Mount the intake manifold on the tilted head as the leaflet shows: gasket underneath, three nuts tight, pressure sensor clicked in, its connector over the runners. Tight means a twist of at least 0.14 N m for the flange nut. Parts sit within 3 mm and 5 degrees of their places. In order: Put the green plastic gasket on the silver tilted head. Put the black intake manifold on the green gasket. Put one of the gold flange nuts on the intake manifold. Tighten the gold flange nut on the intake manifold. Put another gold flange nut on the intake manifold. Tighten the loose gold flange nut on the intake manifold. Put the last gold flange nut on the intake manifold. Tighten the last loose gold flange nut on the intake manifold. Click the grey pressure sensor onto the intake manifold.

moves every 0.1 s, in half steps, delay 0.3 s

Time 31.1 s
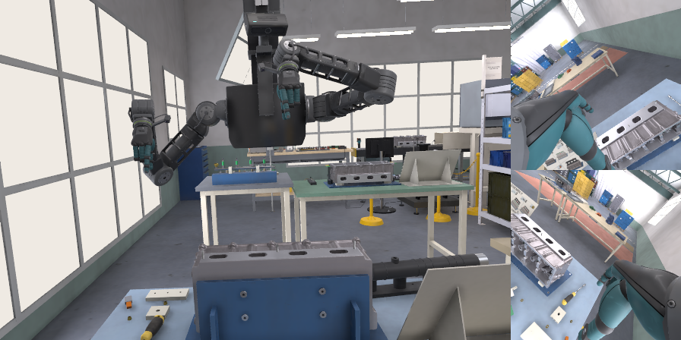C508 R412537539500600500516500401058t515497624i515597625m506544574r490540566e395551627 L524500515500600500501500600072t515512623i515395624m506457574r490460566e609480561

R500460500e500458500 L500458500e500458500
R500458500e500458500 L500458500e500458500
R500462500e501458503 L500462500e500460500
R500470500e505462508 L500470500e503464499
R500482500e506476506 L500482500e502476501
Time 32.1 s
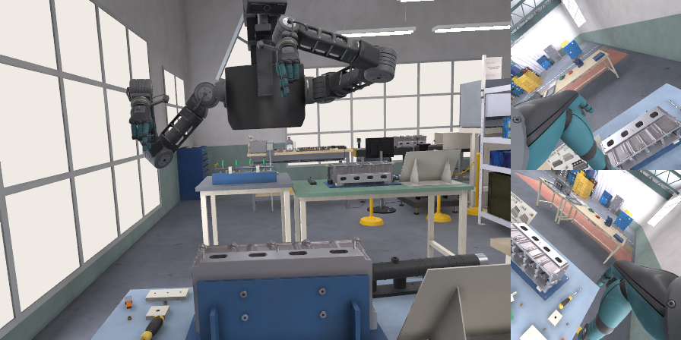C508 R412520539500600500516500401058t515497624i515597625m506544574r490540566e396532628 L524484515500600501502499600072t515512623i515395624m506457574r490460566e610461561

hold
B499500497
B498500490
B496500481
B493500471
B491500461
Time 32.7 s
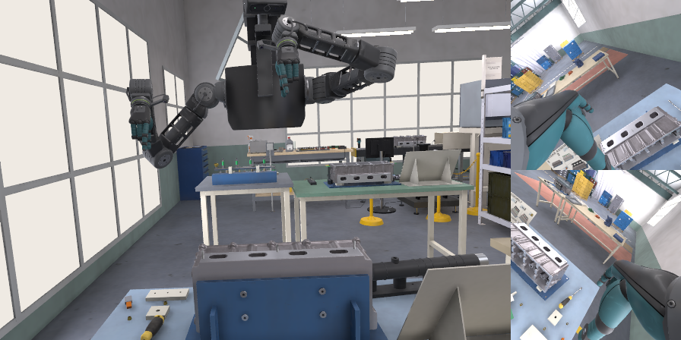C508 R411520540500600500515500401058t515497624i515597625m506544574r490540566e396532628 L523484515500600500502500600072t515512623i515395624m506457574r490460566e609461561

B489499451
B487499443
L499500502 B484499437
B483497431
B482495425
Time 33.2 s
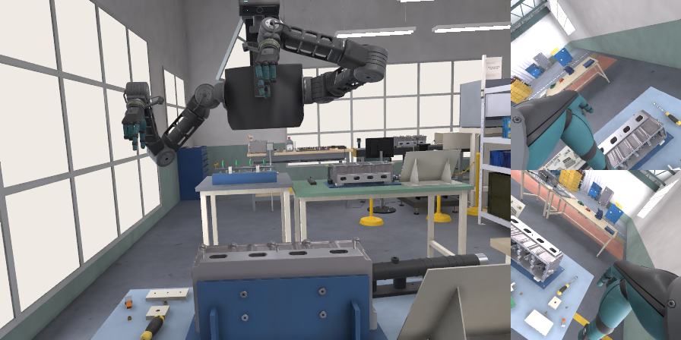C508 R398520559500600500502500400058t515497624i515597625m506544574r490540566e394532646 L506484519500600500515499599072t515512623i515395624m506457574r490460566e599461554

B481495421
B480494418
B480492417
B480491416
B481490417
